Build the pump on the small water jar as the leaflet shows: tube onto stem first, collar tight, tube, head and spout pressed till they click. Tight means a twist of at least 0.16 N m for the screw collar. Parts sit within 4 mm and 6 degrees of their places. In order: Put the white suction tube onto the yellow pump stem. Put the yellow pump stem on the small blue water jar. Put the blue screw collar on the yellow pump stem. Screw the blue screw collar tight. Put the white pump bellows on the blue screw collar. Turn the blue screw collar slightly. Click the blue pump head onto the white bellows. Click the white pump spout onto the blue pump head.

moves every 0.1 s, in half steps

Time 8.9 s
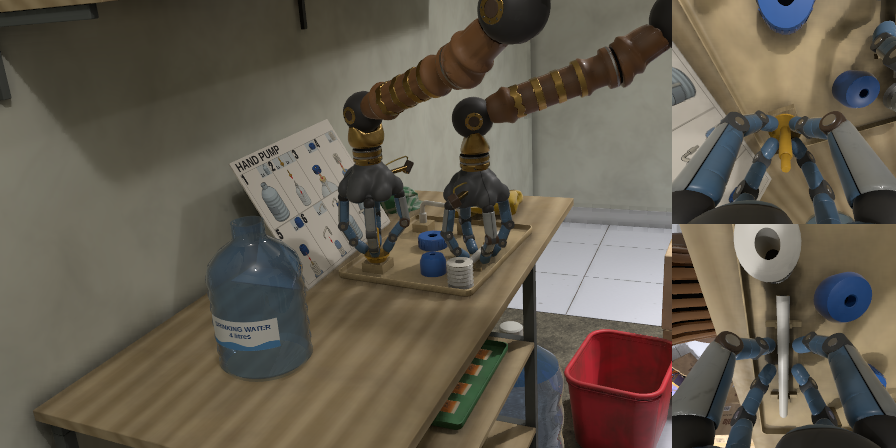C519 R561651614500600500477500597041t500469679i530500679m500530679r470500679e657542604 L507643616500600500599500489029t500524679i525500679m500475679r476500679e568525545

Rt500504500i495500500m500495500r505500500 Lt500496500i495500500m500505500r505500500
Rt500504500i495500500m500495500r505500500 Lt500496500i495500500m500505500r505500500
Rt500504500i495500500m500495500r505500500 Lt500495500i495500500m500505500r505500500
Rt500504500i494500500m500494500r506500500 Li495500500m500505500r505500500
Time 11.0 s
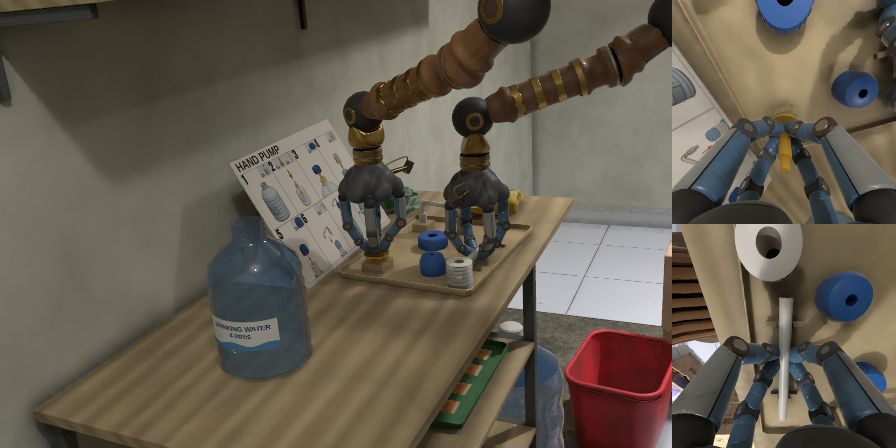C519 R561651614500600500477500597016t500481676i516505675m504516676r487494674e658541606 L507643616500600500599500489010t500515678i514500678m500486678r485500679e568525545

Rt501520486i472480479r522521484e495498513
Rt501521487i472479479m488471480r522522484
Rt501521487i472478479r522523484e494498515
Rt501521487
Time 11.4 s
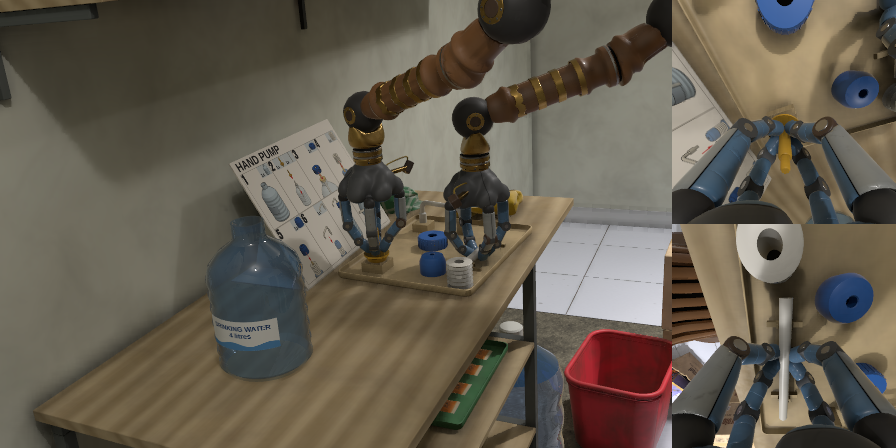C519 R561651614500600500477500597016t500481676i516505675m504517676r487494674e658541608 L507643616500600500599500489010t500515678i514500678m500486678r485500679e568525545

Rt502521487m487471480
R502494499t502521486m487471479 L502496499
R502490499t502521486m486471479 L502492499
R502484500t502521486 L503486497
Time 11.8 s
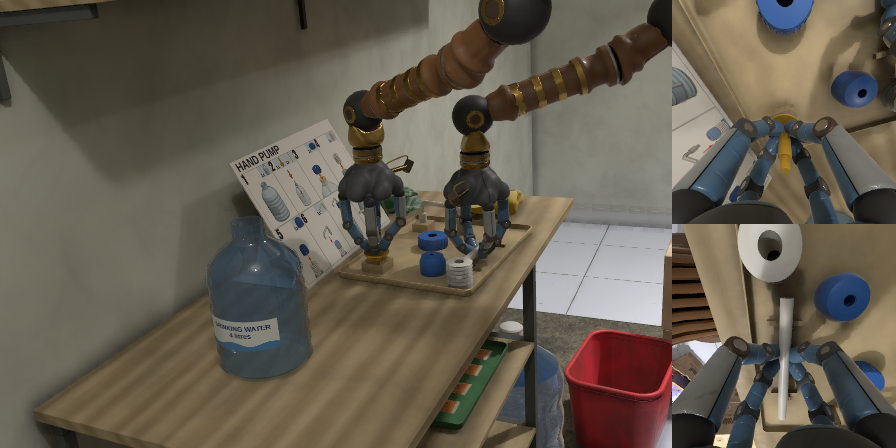C519 R561650614500600500477500597016t500481676i516505675m504517676r487494674e658541608 L507642616500600500599500489010t500515678i514500678m500486678r485500679e568525544

R502478500t502521486 L503482497
R502472499t502521486m486471479 L502476499
R503466497t502521486m485471479 L502472499
R502460499t502521486 L502468499m498525483r526502483
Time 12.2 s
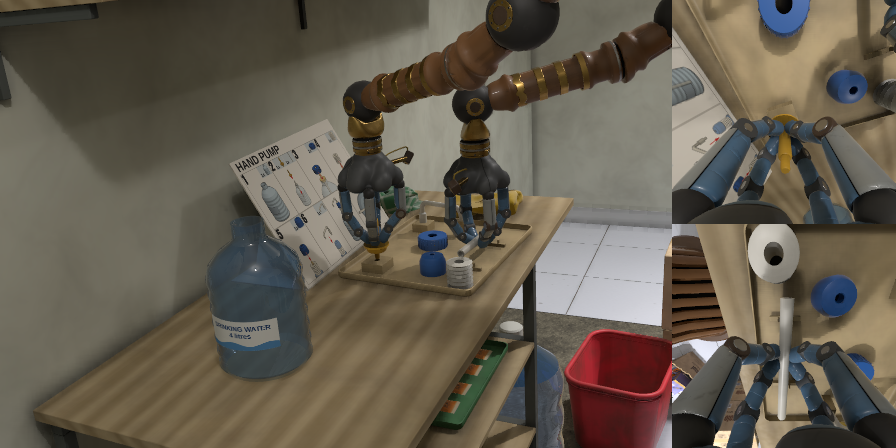C519 R561643614500600500477500597016t500481676i516505675m504517676r487494674e661542607 L508637616500600500599500489010t500515678i514500678m500486678r485500679e570528541

R502458500t502521486 L500464498
R502454499497504505500t502521486m485471479 L500460498t500481488i474499482m498527482r528502481
R500450498491506512500t502521486m484471479 L502456499t500480487i472500481m498528480r530502479
R499446496487506518500t502521486 L502448499t500477485i469500478m498531477r533502476
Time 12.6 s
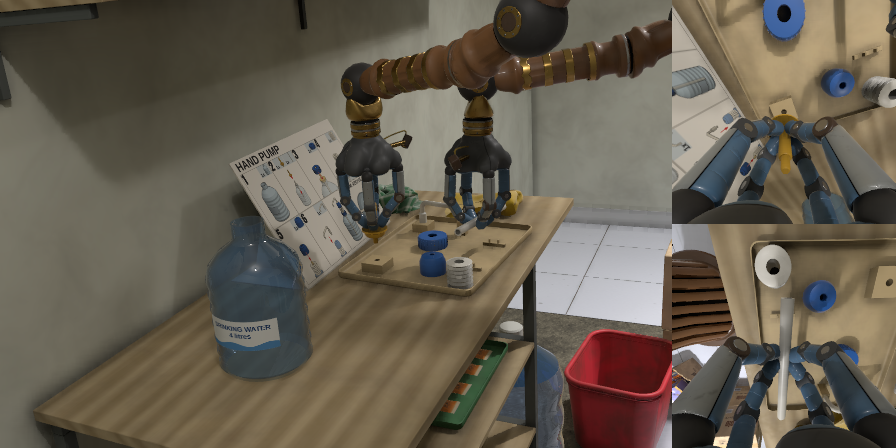C519 R561633613493600495480503598016t500481676i516505675m504517676r486494674e666543604 L507628616500600501599500489009t500515678i514500678m500486678r485500679e573530538

R498442489485508519500t502521486 L501442496t500475483i466500475m498534474r536502473
R496440483485508519500t502521485 L500440492e497504487
R493440478485508521500t503521485m483471478 L497438487
R490442475484510523500t503521485 L494436482
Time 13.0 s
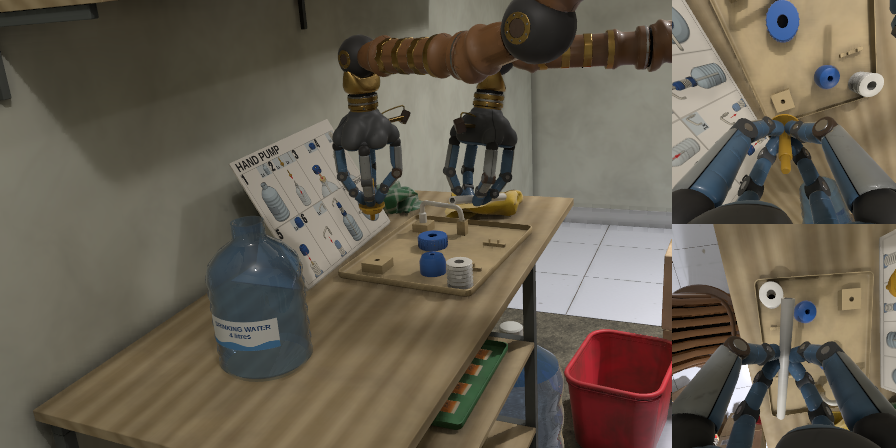C519 R559621610479597486484511598015t500482676i516505675m503517676r486494674e676544598 L507616614500600501599500489009t500515678i514500678m500486678r485500679e574532534

R488446472484510523500t503521486 L495436480
R487452470483508520500t503521486 L493436480
R485458470482508522500t503521486m482470478 L491436479
R485466470484508523500t503521486e524496471 L490440475
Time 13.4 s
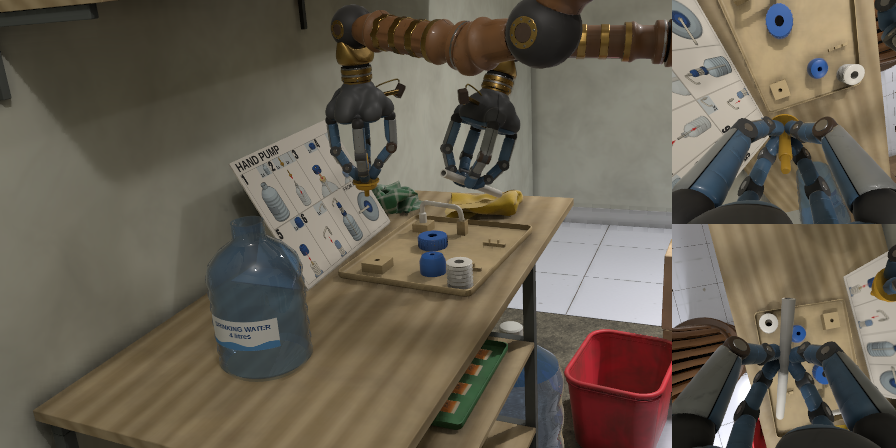C519 R555609602460588475489523597015t500482676i515506675m503517676r486494674e683544593 L505600609500600501599500489009t500515678i514500678m500486678r485500679e575533531

R490476467484508523500t503521486 L490446473
R489486469482510522500t503521486 L493452471
R489494469482510522500t503521486 L493458469
R487498470484508523500t503521486m482470478 L490460465
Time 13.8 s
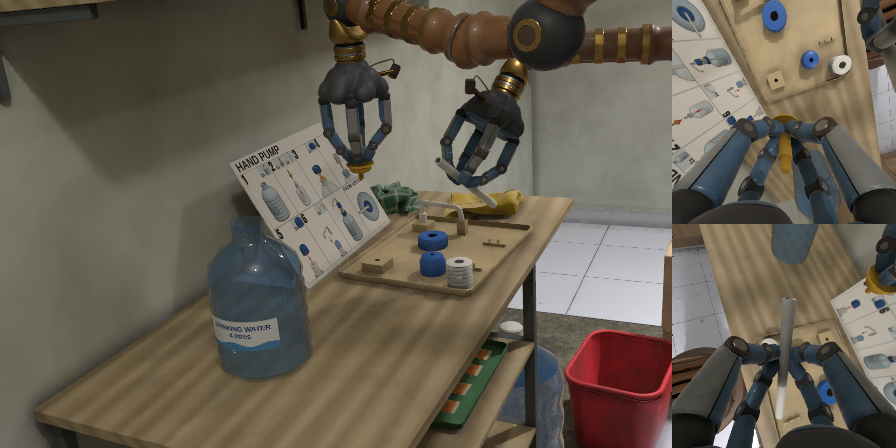C519 R551606595445577467491533594015t500482676i515506675m503517676r486494674e689543586 L503590602500600501599500489009t500515678i514500678m500486678r485500679e576534529

R485500468484508523500t503521485 L487462460
R484502463484510523500t503521485r523523483 L485462451
R483504461484510523500t503521486m481470478 L484464440
R481502458484508523500t503521486 L485466435
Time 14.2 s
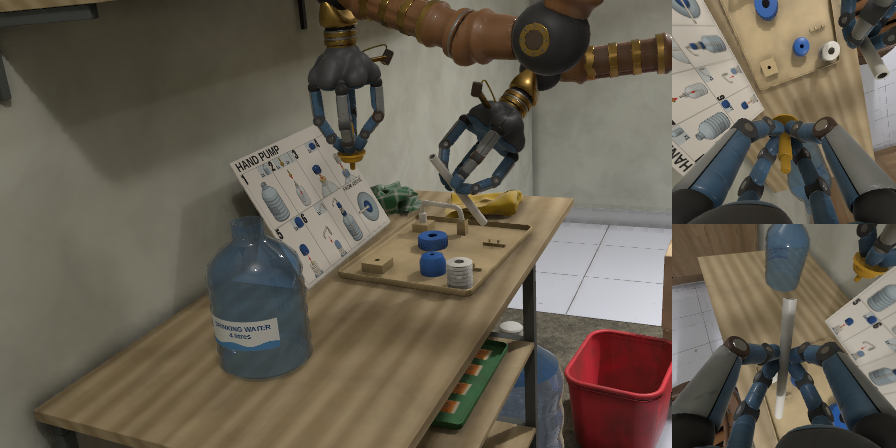C519 R546606587431562463491543590015t500482675i515506675m502517676r486494674e693542582 L499581591500600501599500489009t500515678i514500678m500486678r485500679e576535525

R480502456484508523500t503521486 L484470432
R480502456484510525500t503521486m481470477 L487474435
R480504454484510525500t503521485 L496478441
R481504452484508523500t503521485 L504484451
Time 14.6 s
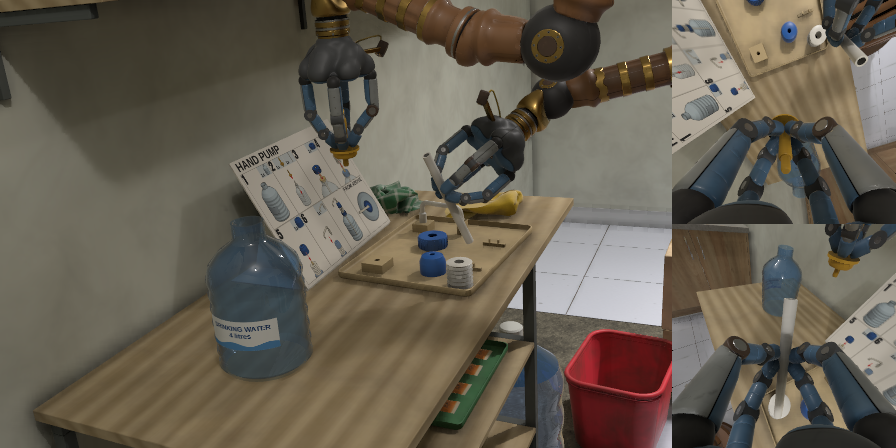C519 R540606577419544462488552584015t500482675i515506675m502517676r486494675e694542581 L497576577500600501599500489009t500515678i514500678m500486678r485500679e578537520

R481502452484508523500t503521485 L512490458
R482502455484510523500t503521486 L522494462
R483504459485508521500t503521486i474477480e484502498 L526496467
R490504473490506514500t504521486e483502494 L520498478
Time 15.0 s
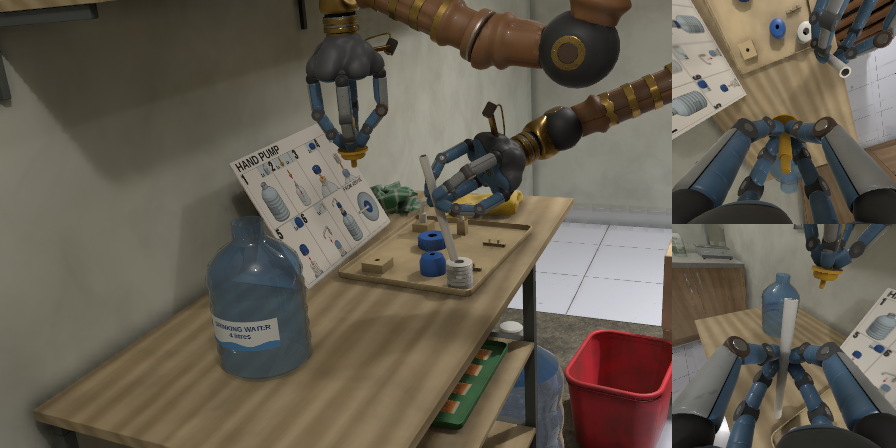C519 R535606568411527463485560579015t500482675i515506675m502517676r486494675e692542581 L501575569500600501599500489009t500515678i514500678m500486678r485500679e584539516

R495500486494504507500t504521485e489500495 L513500489
R499500487497502505500t504522485 L510500492
R498500493497502505500t504522485 L510500494
R498498491497500505500t504522485 L510498494e499502487
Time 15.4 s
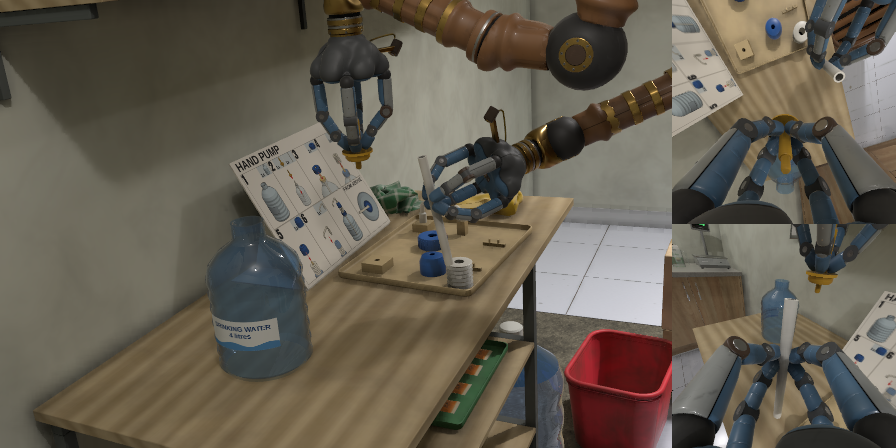C519 R534606565409522464484562577015t500482675i515506675m502517676r486494675e690542580 L502576567500600500599500489009t500515678i514500678m500486678r485500679e586540514

R498498491497500505500t504522485 L508496494e493500480
R498498489497502505500t504522485 L506496493e490500475
R498500489497502503500t504522485 L508498494e488500472
R498500491497502503500t504522485 L512500493e493500471
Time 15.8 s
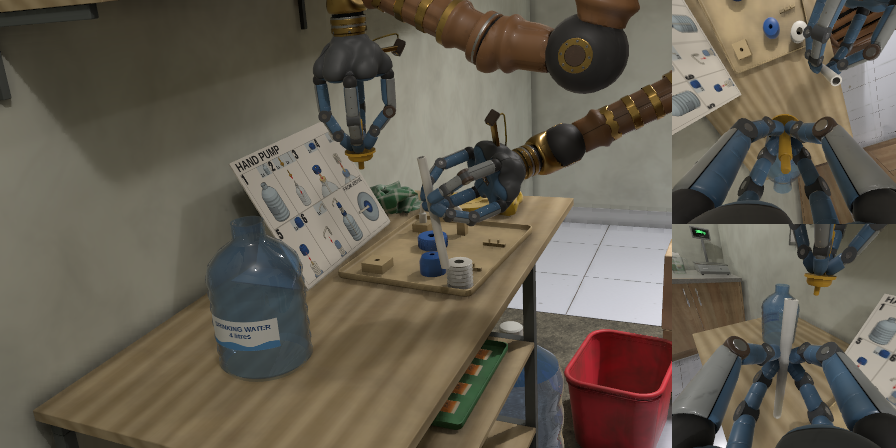C519 R533606563408518464483563576015t500482675i515506675m502517676r486494675e689542580 L504575565500600500599500489009t500515678i514500678m500486678r485500679e584540509

R498498493497502505500t504522485 L514500491e494500472
R498500489497502505500t504522485 L517500490e495500470
R498500489497502505500t504522485 L517500488e493500469
R497500489497502505500t504522485 L515498489e494500472
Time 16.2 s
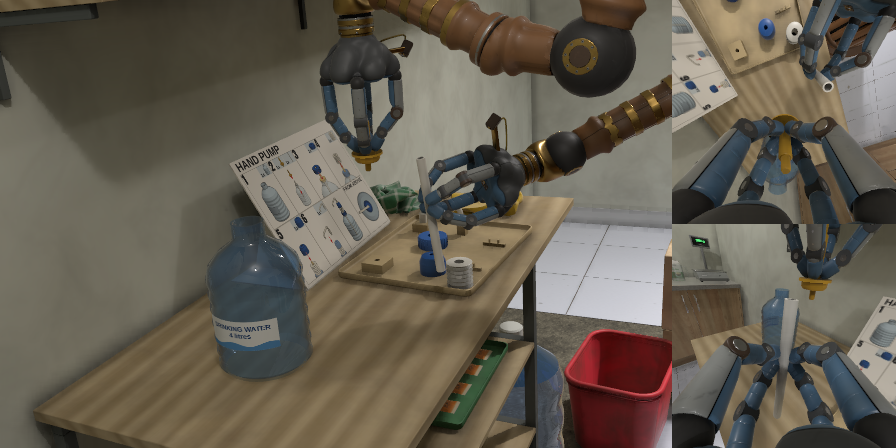C519 R532606561407514465482564574015t500482675i515506675m502517676r486494675e687542579 L507576563500600500599500489009t500515678i514500678m500486678r485500679e584540503

R497500489497502505500t504522485 L515498489e494498474
R496500491497502505500t504522485 L517498490e496498474
R496500491497502505500t504522485 L517498488e498500475
R495506488495502505500t504522485 L520498486i467500476m497534475r536503473e498500473
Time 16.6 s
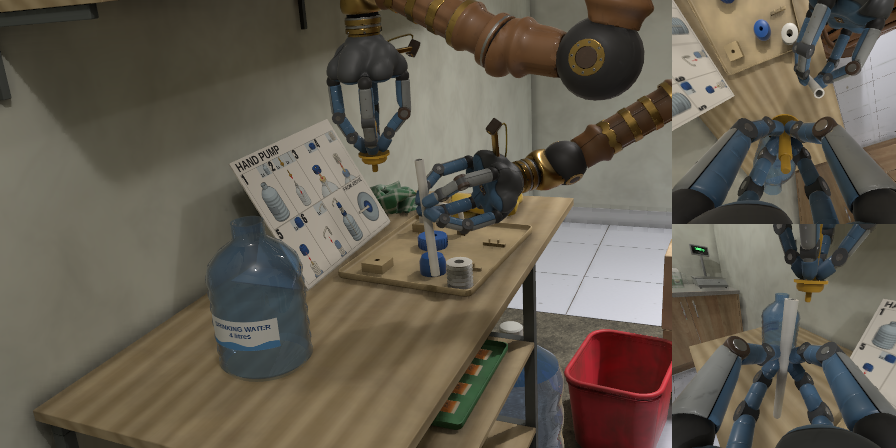C519 R530606558406509467480566573015t500482675i515506675m502517676r486494675e684542579 L510576560500600500599500489009t500515678i514500678m500486678r485500679e585541497

R493512486497502505500t504522484m482469476r524524482e473504516 L524498485e502498467
R491516486497502505500t504522484e469502519 L527498482e504498466
R494518484497502503500t504522484e468502513 L527500482e506498468
R497518489497502503500t504522485 L522500487e504498476
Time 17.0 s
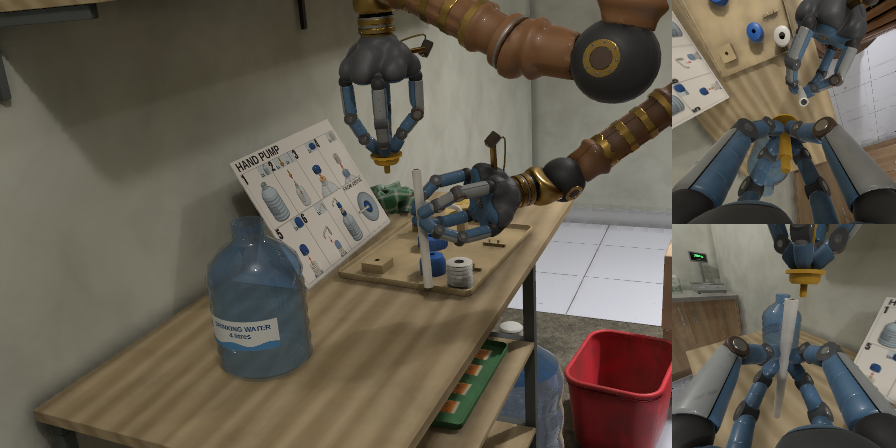C519 R528609555405505468479567572015t500482675i515506675m502517676r486494675e677542581 L514576557499600500599501489009t500515678i514500678m500486678r485501679e588541491

R500516492t504522485 L517500490e502498484
R501518496t504522485 L517500490e501500486
R501518494500500502500t504522485 L517498490e503500486
R499516494t504522485 L514498491e505500489
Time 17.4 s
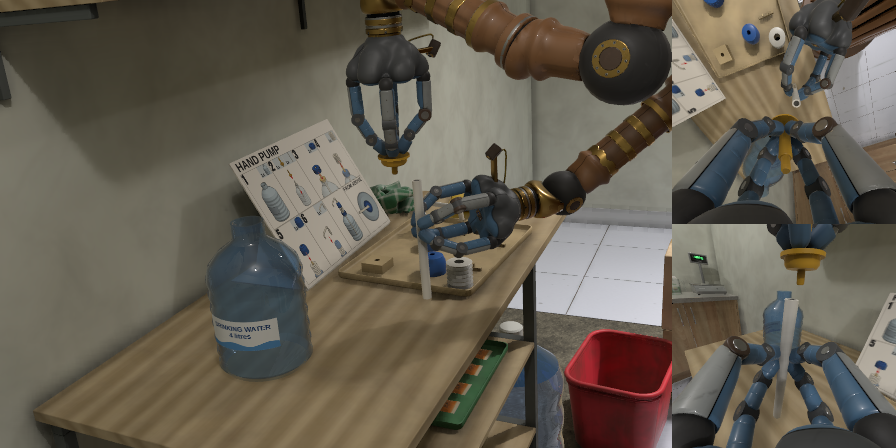C519 R527614553405503468478567571015t500482675i515506675m502517676r486494675e672542581 L518576554500600500599500489009t500515678i514500678m500486678r485501679e589541488

R499516494498502501500t504522485 L514500491e503498486
R499516494t504522485 L517500490e499498479
R500516492500500502500t504522485 L519498488e496496472
R500518492500500502500t504522485 L519498488e495494470
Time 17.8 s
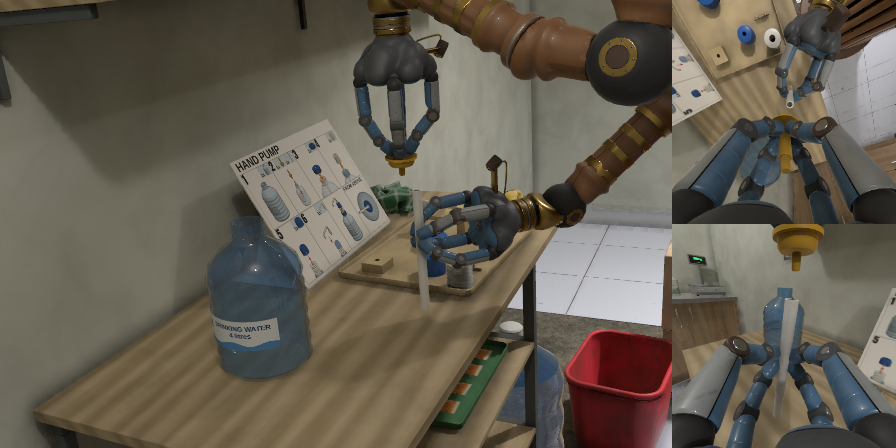C519 R526618552405501469478567570015t500482675i515506675m502517676r486494675e665541578 L521576552500600500599500489009t500515678i514500678m500486678r485501679e590540483

R498520491498500501500t504522485e444484478 L519500490e493492471
R498520493498500501500t504522485 L517500490e493492471
R496512493t504522485 L514500493e492494475
R497506495500500500500t504522485 L512500495e489494479
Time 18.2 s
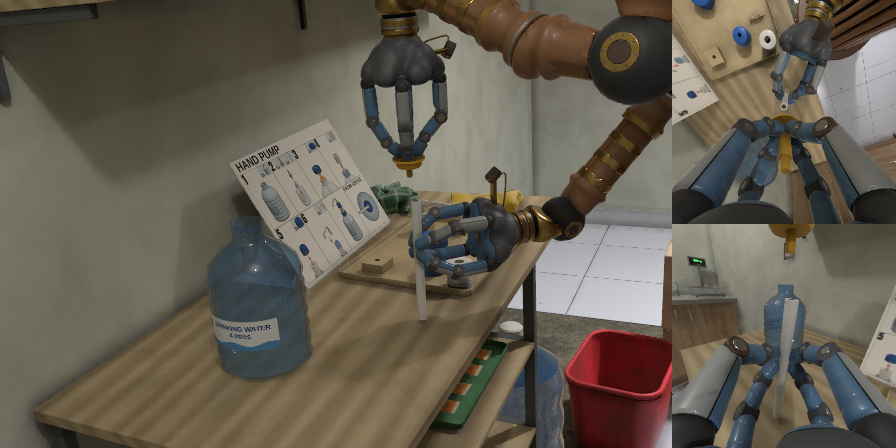C519 R525622550405499470477568570015t500482675i515506675m502517676r486494675e654538575 L523577550500600500599500489009t500515678i514500678m500486678r485501679e589539476

R500502498t504522485 Le491494486
Rt504522485 L506496499
Rt504522485
Rt504522485
Rt504522485
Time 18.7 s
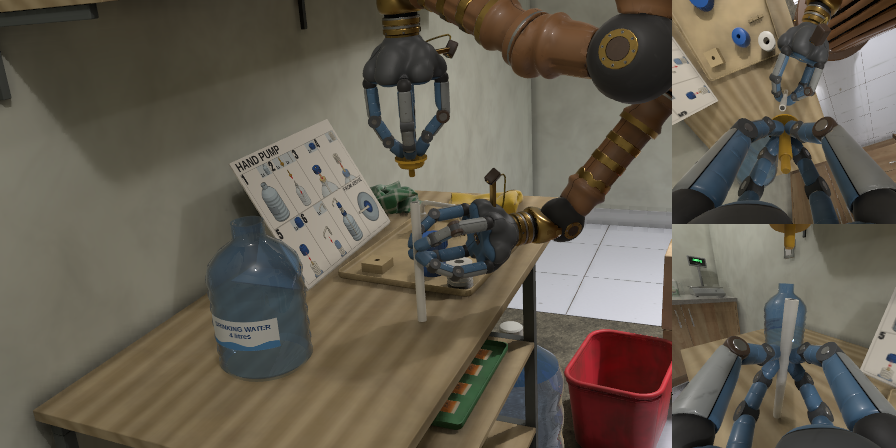C519 R525623550405500469477568570015t500482675i515506675m502517676r486494675e652537575 L524577550500600500599500489009t500515678i514500678m500486678r485501679e588538473

Rt504522485
Rt504522485
R504496501500500502500t504522485 L504500501
Rt504522485
Rt504522485 L504498501
Rt504522485
Rt504522485
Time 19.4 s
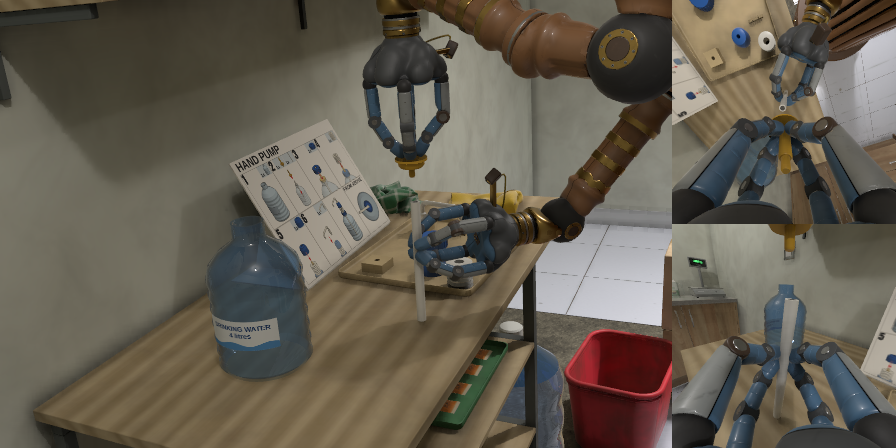C519 R525622550405499469477568569015t500482675i515506675m502517676r486494675e651537576 L524577550500600500599500489009t500515678i514500678m500486678r485501679e588538474

R504498501t504522484
Rt504522485 L504504501e491496494
R504500501502500499500t504522485 L504510501e485494484
R504502501504500499500t504522485 L502516500e486492482
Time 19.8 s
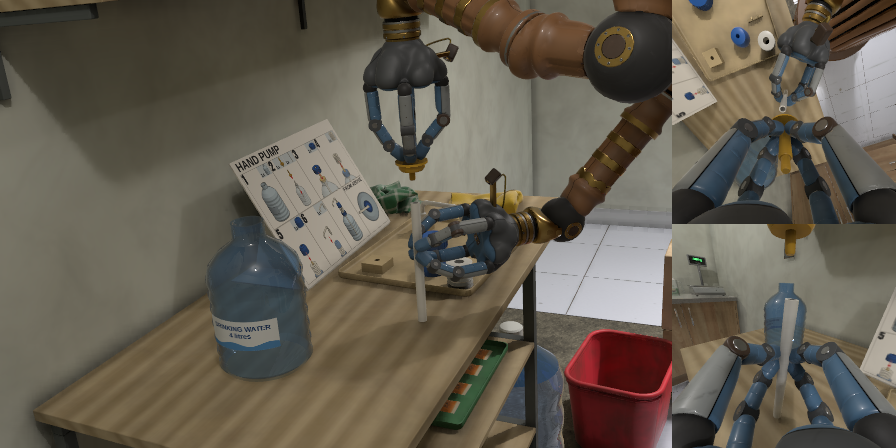C519 R525623550405500469477567570015t500482675i515506675m502517676r486494675e652538575 L524579550500600500599500489009t500515678i514500678m500486678r485501679e586537472

R504502501504500499500t504522485 L502520499e486490480
R502502500504500499500t504522485 L502522499e487490478
R501504502506500499500t504522485 L502522499e486490480
R502504500506500499500t504522485 L504522501e486490482
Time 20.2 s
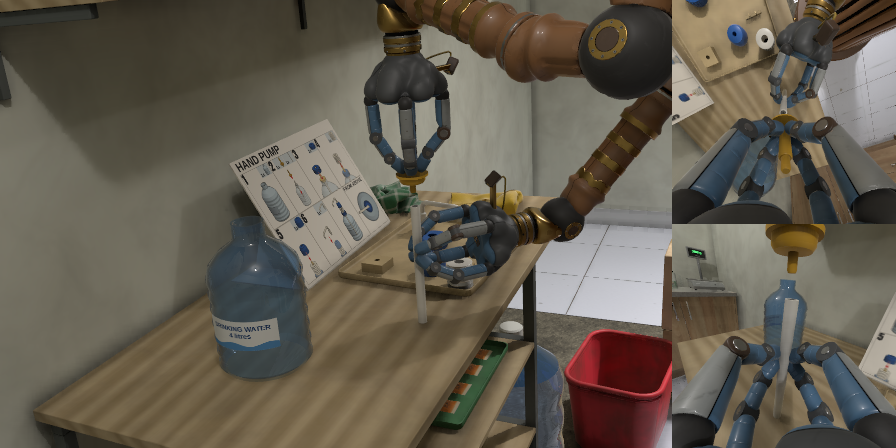C519 R525624550405502469478565573015t500482675i515506675m502517676r486494675e652538575 L524584550500600500599500489009t500515678i514500678m500486678r485501679e583535467

R502502500504500499500t504522485m482468475 L502520500e486490482
R502500500502500499500t504522485 L504516501t499474483i468501476m497533475r537502472e485490484
R504500501t504522485 L504510499e485490486
R504498499502500500500t504522485 Le492494492
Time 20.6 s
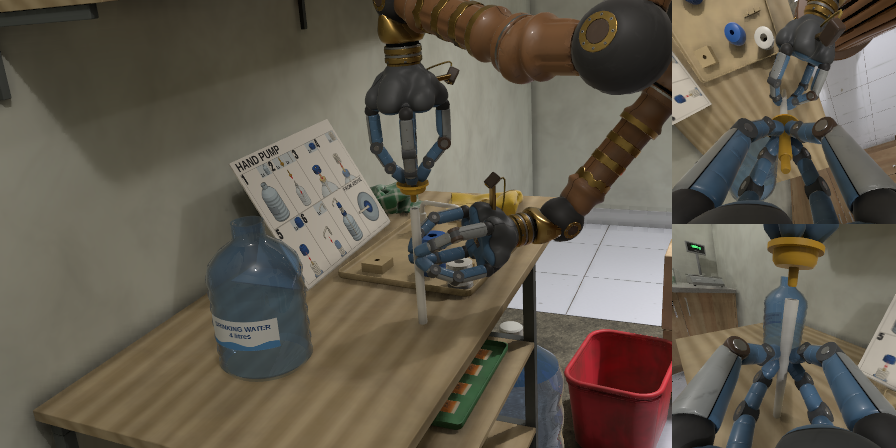C519 R525625550405503469478563574015t500482675i515506675m502517676r486494675e652538575 L524588550500600500599500489009t500515678i514500678m500486678r485500679e580533464

Rt504522485
Rt504522485
Rt504522485
Rt504522485
Rt504522485 L504502501e489494495
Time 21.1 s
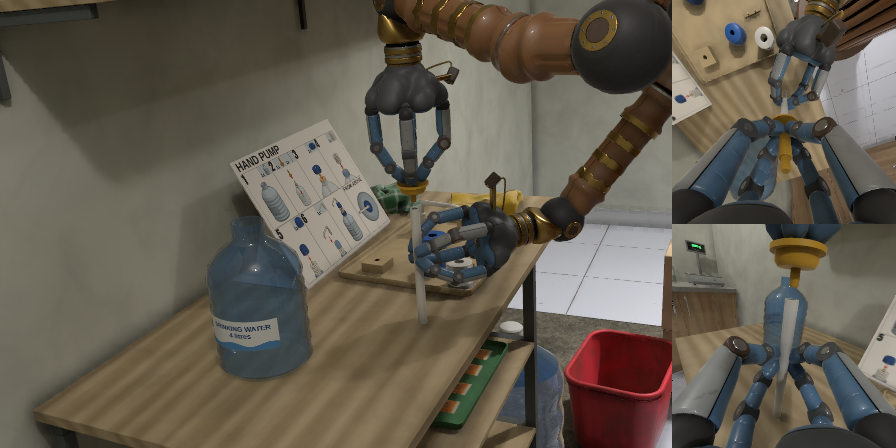C519 R525625550405503469478563575015t500482675i515506675m502517676r486494675e652538575 L524588550500600500599500489009t500515678i514500678m500486678r485500679e580532463

Rt504522485 L503506503e482490491
Rt504522485 L503506503499500498500e479490495
Rt504522485 L501506502e479490495
Rt504522485 L502506500e480488491
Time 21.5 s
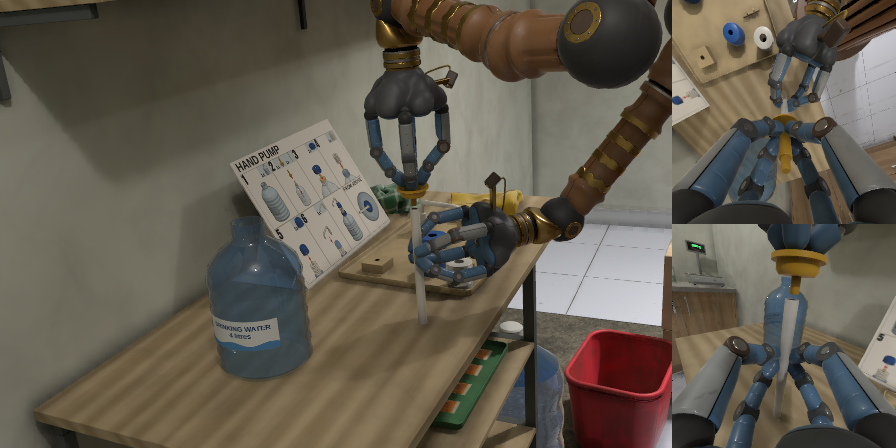C519 R525625550405503469478563575015t500482675i515506675m502517676r486494675e652537575 L524590550501600499599499489009t500515678i514500678m500486678r485500679e576530461

Rt504522485 L504506499e482490491
R504498501t504522485 L504502501500500500500e489494495
Rt504522485
Rt504522485
Rt504522485
Rt504522485
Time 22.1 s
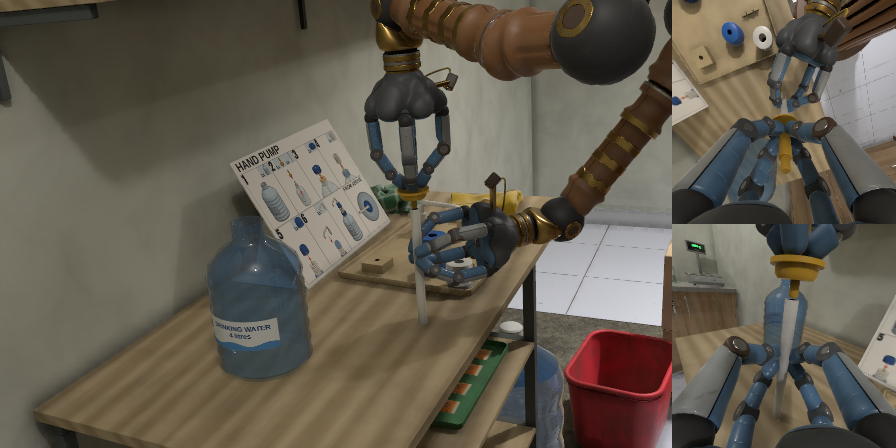C519 R525625550405503469478563575015t500482675i515506675m502517676r486494675e652537575 L524590550502600499599498489009t500515678i514500678m500486678r485500679e573529460

Rt504522485 L504498499e489494495
Rt504522485 L505500497e482488489
Rt504522485 Le480486489
Rt504522485 L502500499e482486491
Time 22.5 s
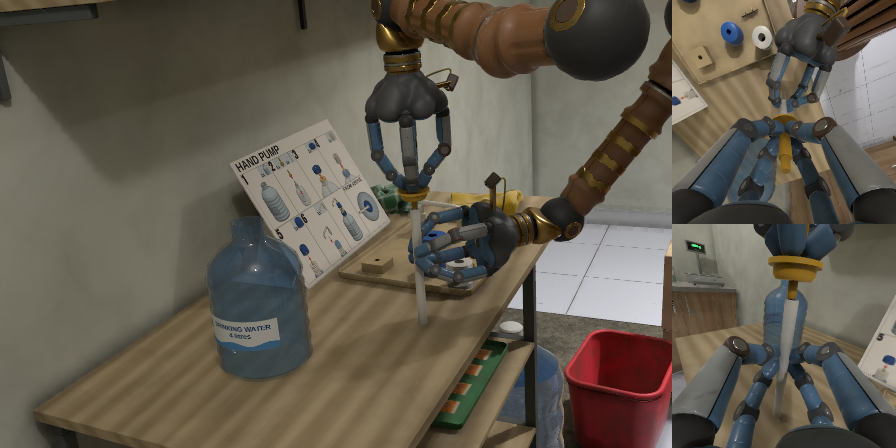C519 R525625550405503469478563575015t500482675i515506675m502517676r486494675e652538575 L524591550501600499599498489009t500515678i514500678m500486678r485500679e570527458

Rt504522485 L502502500e488492497
Rt504522485 L503504503
Rt504522485 L504506501
Rt504522485 L504508499
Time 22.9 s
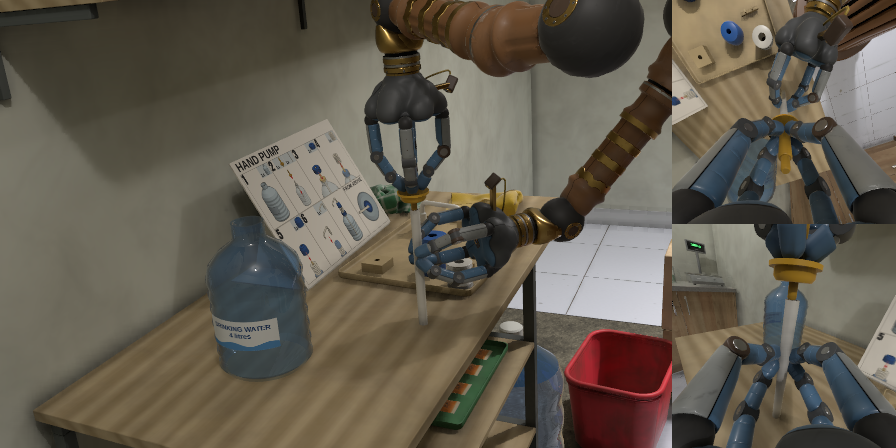C519 R525625550405503469478563575015t500482675i515506675m501517676r486494675e652537575 L524591550501600499599498489009t500515678i514500678m500486678r485500679e569526457

Rt504522485 L504510499
Rt504522485m483468475 L502512499
Rt504522485i475476481 L502512500
Rt504522485 Lt500475484i466500475m500535474r536500474
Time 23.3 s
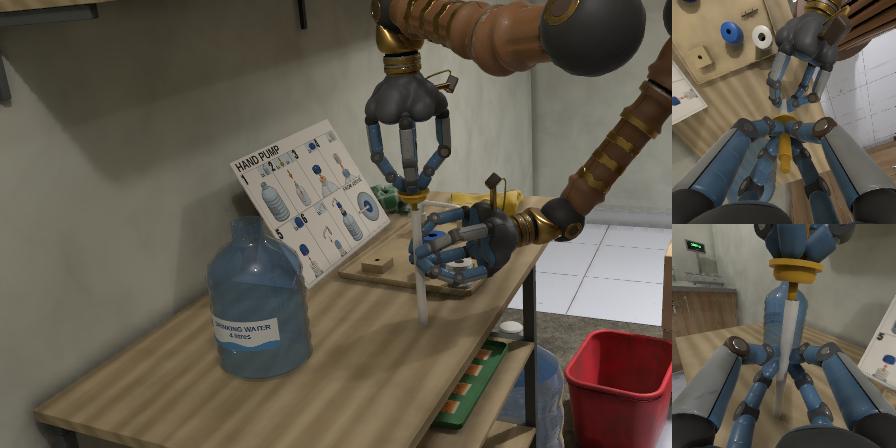C519 R525625550405503470478563575015t500482675i514506675m501517676r486494675e651537575 L524591550501600499599498489009t500515678i514500678m500486678r485500678e569526457

Rt504522485
Rt504522485
Rt504522485
Rt504522485 L504508499
Rt504522485 L504502499
Rt504522485 L504500501
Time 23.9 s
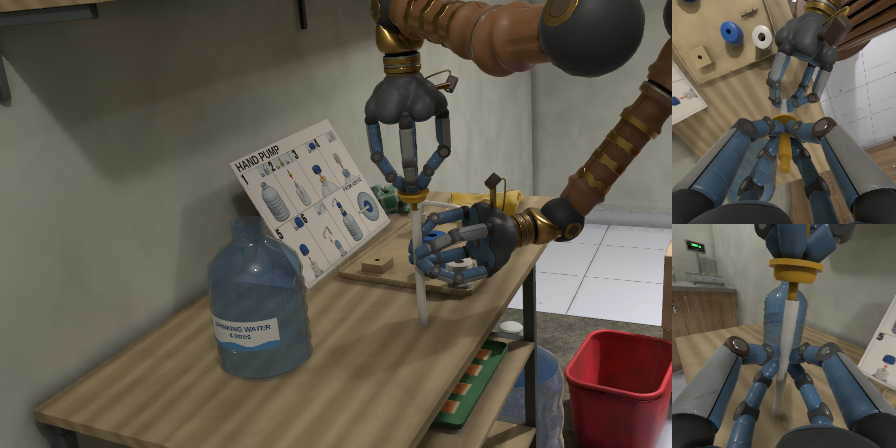C519 R525625550405503469478563575015t500482675i515506675m501517676r486494675e652537575 L524591550502600499599498489009t500515678i514500678m500486678r485500678e569526457

Rt504522485 L505498503
Rt504522485
Rt504522485
Rt504522485
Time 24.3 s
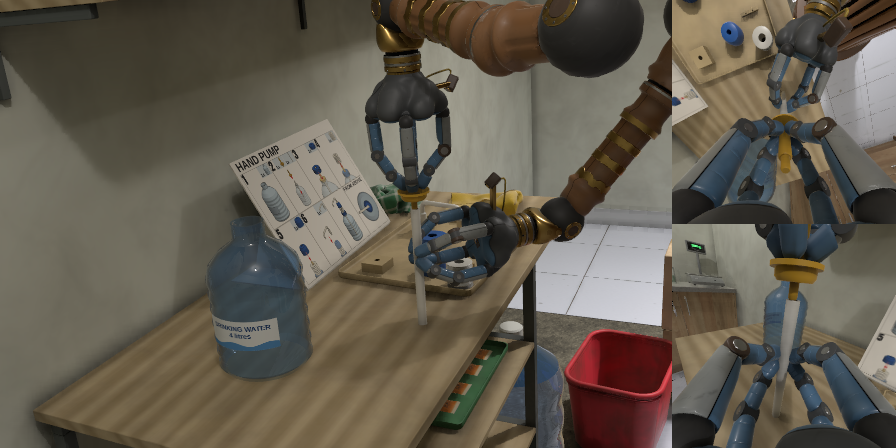C519 R525625550405503469478563575015t500482675i515506675m501517676r486494675e652537575 L524591550501600499599498489009t500515678i514500678m500486678r485500678e569526458

Rt504522485
Rt504522485
Rt504522485 L504498499
Rt504522485 L504496499
Rt504522485 L504496501
Rt504522485
Rt504522485
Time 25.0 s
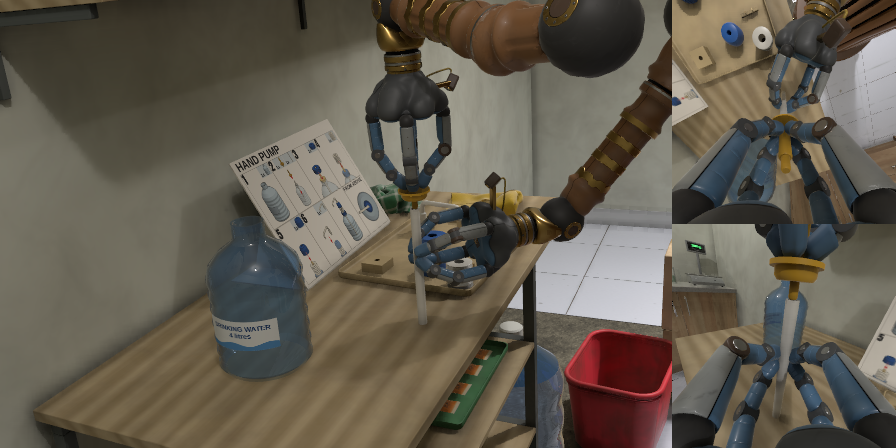C519 R525625550405503469478563575015t500482675i515506675m501517676r486494675e652537575 L524591550502600499599498489009t500515678i514500678m500486678r485500679e569526457

Rt504522485 Lt500478485i469499478m499531477r532501477
Rt504522485 Lt500482489i475499484m499525483r526501483
Rt504522485
Rt504522485
Rt504522485
Rt504522485 L503500503
Rt504522485 L503502503
Rt504522485 L502502500
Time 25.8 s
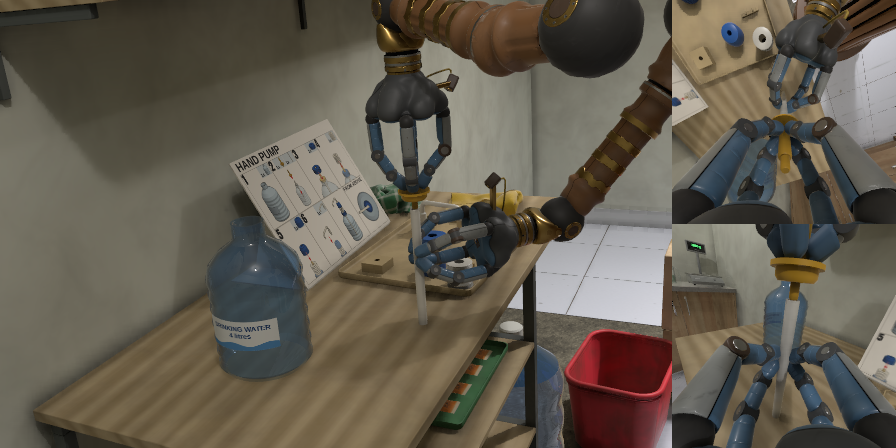C519 R525625550405503469478563575015t500482675i515506675m501517676r486494675e652537575 L524591550502600499599498489009t500515678i514500678m500486678r485500679e569526458

Rt504522485 L502504499
Rt504522485 L504504499t500481488i473500482m499527482r528501481
Rt504522485 L504506501t500479486i470500479m499531478r531501478
Rt504522485 L502508500t500476484i467500476m499534475r535501475
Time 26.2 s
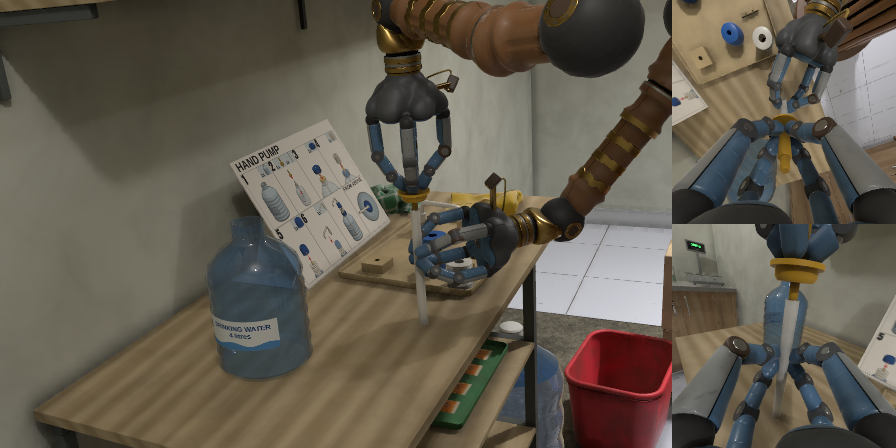C519 R525625550405503469478563575015t500482675i515506675m501517676r486494675e652537575 L524591550501600499599498489009t500515678i514500678m500486678r485500679e569526458

Rt504522485 Lt500475483i466500474m499535473r536501473
Rt504522485
Rt504522485 Lm499535474
Rt504522485
Rt504522485
Rt504522485 L504506499
Rt504522485 L504504499
Rt504522485 L502504499
Rt504522485
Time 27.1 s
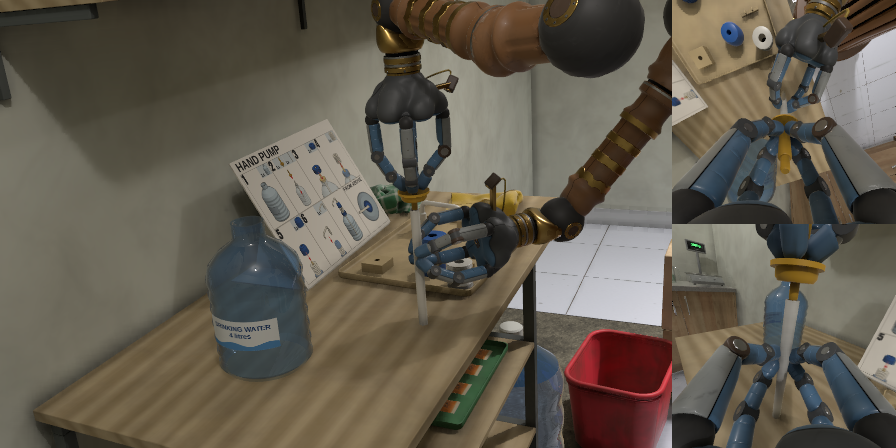C519 R525625550405503469478563575015t500482675i515506675m501517676r486494675e652537575 L524591550502600499599498489009t500514678i514500678m500486678r485500678e569526458

Rt504522485 L502504499
Rt504522485m484467474 L502504499
Rt504522485
Rt504522485 L504506499
Rt504522485
Rt504522485
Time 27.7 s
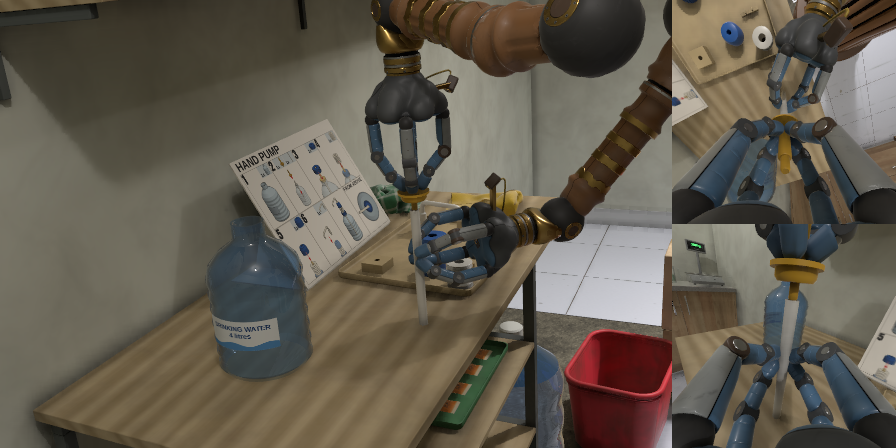C519 R525625550405503469478563575015t500482675i515506675m501517676r486494675e652537575 L524591550502600499599498489009t500514678i514500678m500486678r485500678e569526457

Rt504522485 L502506500
Rt504522485
Rt504522485
Rt504522485 L504504499
Rt504522485 L504502499
Rt504522485 L502500499
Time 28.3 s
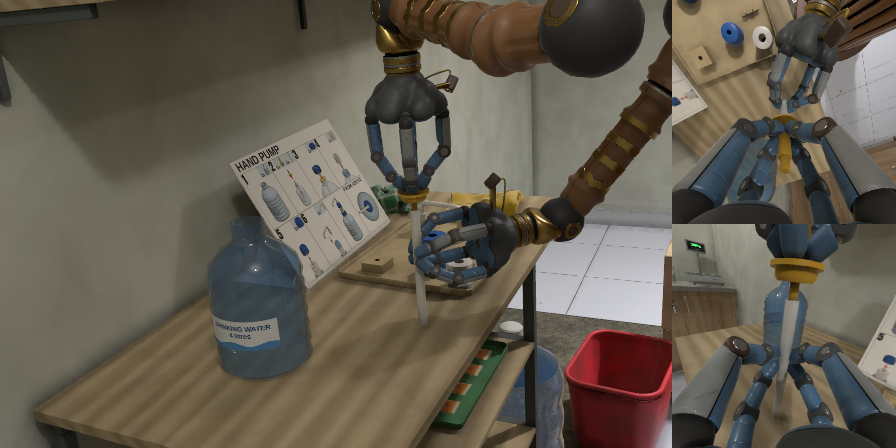C519 R525625550405503469478563575015t500482675i515506675m501517676r486494675e652537575 L524591550502600499599498489009t500514678i514500678m500486678r485500678e569526457

Rt504522485
Rt504522485
Rt504522485
Rt504522485
Rt504522485
Rt504522485
Rt504522485 L504504501
Rt504522485 L504506501
Rt504522485 L502506500
Rt504522485 L502508499
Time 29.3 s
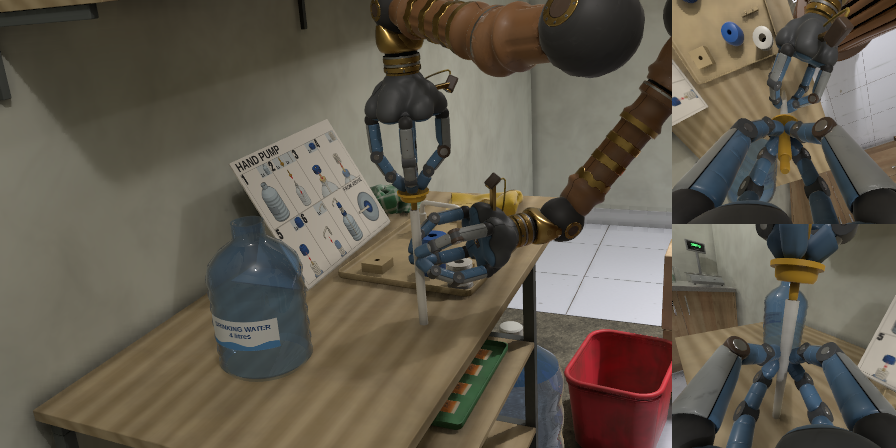C519 R525625550405503469478563575015t500482675i515506675m501517676r486494675e652537575 L524591550502600499599498489009t500514678i514500678m500486678r485500678e569526458

Rt504522485
Rt504522485 L502510499
Rt504522485 L502512500
Rt504522485
Rt504522485 L504512499
Rt504522485
Rt504522485
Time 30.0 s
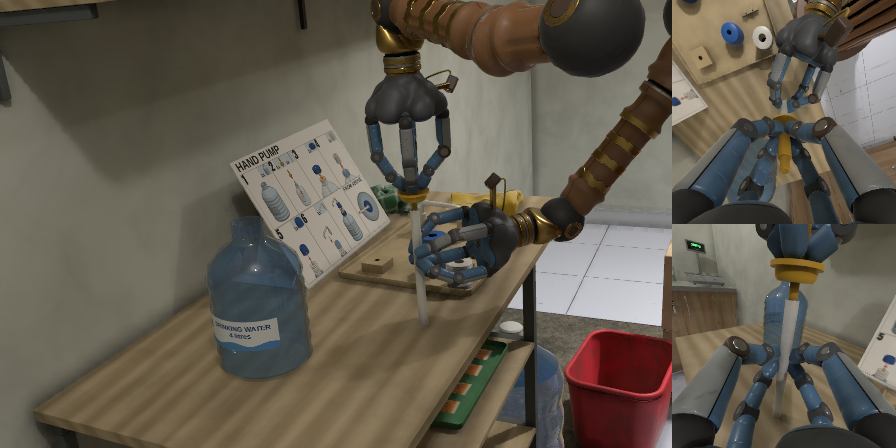C519 R525625550405503469478563575015t500482675i515506675m501517676r486494675e652537575 L524591550502600499599498489009t500514678i514500678m500486678r485500678e569526458

Rt504522485
Rt504522485
Rt504522485 L502508500
Rt504522485 L502502500
Rt504522485 L504498501
Rt504522485 L504496499
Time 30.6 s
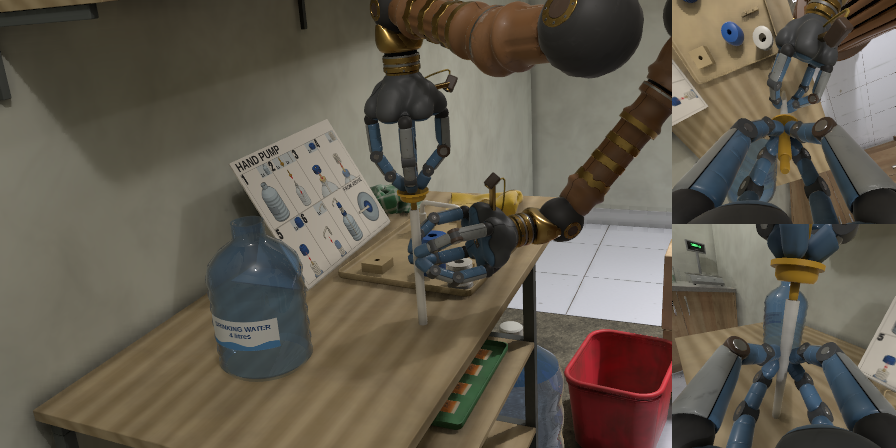C519 R524625550405503469478563575015t500482675i515506675m501517676r486494675e652537575 L524591550502600499599498489009t500514678i514500678m500486678r485500678e569526458

Rt504522485 L504496499
Rt504522485
Rt504522485
Rt504522485
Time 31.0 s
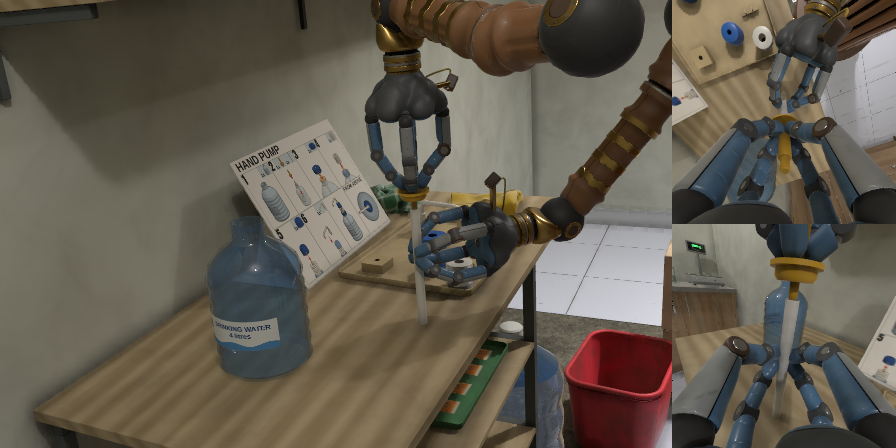C519 R525625550405503469478563575015t500482675i515506675m502517676r486494675e652537575 L524591550502600499599498489009t500514678i514500678m500486678r485500678e569526457

Rt504522485
Rt504522485
Rt504522485 L504500501
Rt504522485
Rt504522485 L504500499
Rt504522485 L504502499
